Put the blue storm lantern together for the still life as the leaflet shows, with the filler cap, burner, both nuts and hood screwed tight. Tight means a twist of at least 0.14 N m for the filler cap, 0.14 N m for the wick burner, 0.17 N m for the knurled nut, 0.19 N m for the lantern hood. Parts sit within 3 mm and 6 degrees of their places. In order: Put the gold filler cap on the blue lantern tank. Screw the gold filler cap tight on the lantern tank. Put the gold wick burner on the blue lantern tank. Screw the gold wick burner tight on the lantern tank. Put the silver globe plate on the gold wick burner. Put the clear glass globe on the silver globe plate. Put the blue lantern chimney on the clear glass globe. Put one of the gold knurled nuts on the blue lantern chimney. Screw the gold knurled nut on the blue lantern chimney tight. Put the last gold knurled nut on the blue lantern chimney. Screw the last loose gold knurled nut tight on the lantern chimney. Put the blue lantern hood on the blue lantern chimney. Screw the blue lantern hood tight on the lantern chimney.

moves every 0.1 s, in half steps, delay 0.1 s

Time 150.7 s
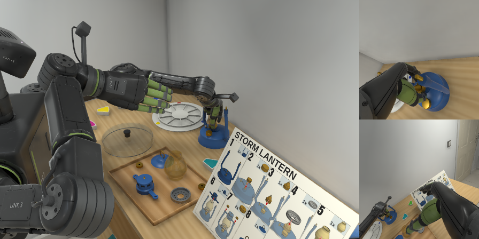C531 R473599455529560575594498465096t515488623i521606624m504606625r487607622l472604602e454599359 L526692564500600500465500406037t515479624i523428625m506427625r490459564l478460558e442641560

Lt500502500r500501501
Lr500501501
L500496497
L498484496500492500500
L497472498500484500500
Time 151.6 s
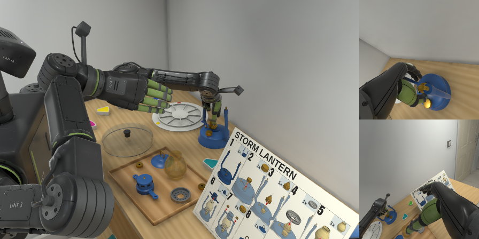C531 R473599455529560575594498465096t515488623i521606624m504606625r487607622l472604602e454599359 L526686564500600500484500401042t515482624i523425625m506425625r490460566l479460559e446639557

L497484500500476500500
L498486499500480500500
L498488499502484501500
L498490499502488501500
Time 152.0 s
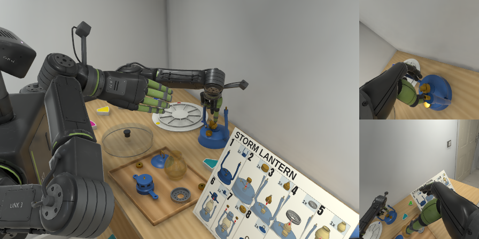C531 R473599455529560575594498465096t515488623i521606624m504606625r487607622l472604602e454599359 L526683565500600500502500400042t515482624i523425625m506425625r490460566l479460559e450638551

L497494500500492500500
hold
hold
Lt500501501i500498501m500501500
Lt500507501i498491502m499509497
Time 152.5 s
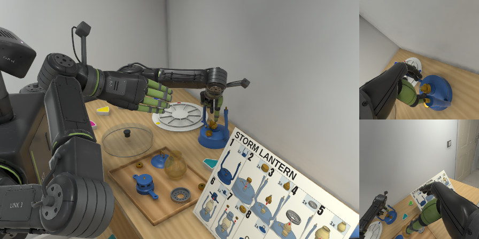C531 R473599455529560575594498465096t515488623i521606624m504606625r487607622l472604602e454599359 L526683565500600500506500400042t515482624i523425625m506425625r490460566l479460559e451637550

Lt500518501i495481501m499523480
Lt500525499i493475498m500529461
Lt501522498m501520456
Lt500514497i496489497m501507472
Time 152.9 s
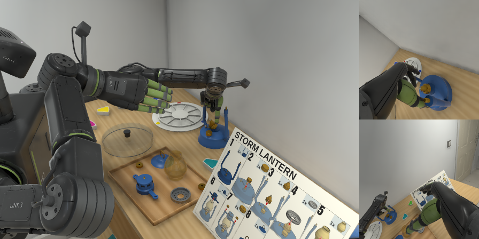C531 R473599455529560575594498465096t515488623i521606624m504606625r487607622l472604602e454599359 L526683565500600500506500400061t515503625i518401626m505453595r490460566l479460559e451637550

hold
Lt500502499m500500497
Li500499500
hold
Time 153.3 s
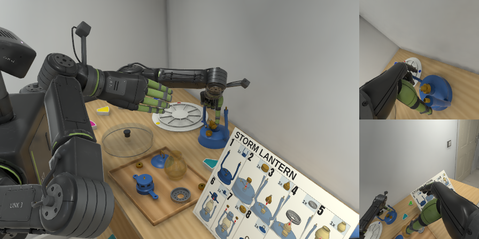C531 R473599455529560575594498465096t515488623i521606624m504606625r487607622l472604602e454599359 L526683565500600500506500400072t515512623i515395624m506456575r490460566l479460559e451637550

hold
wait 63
Li501500500m500500503
Li504500500m499495521
Li507499500m499472543
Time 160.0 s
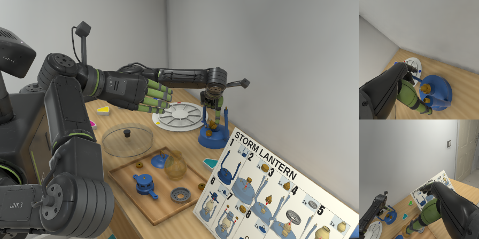C531 R473599455529560575594498465096t515488623i521606624m504606625r487607622l472604602e454599359 L526683565500600500506500400072t515512623i515395624m506456576r490460566l479460559e451637550

Li507498500m500449544
Lm501449526
Lm501464507
Lm501483500
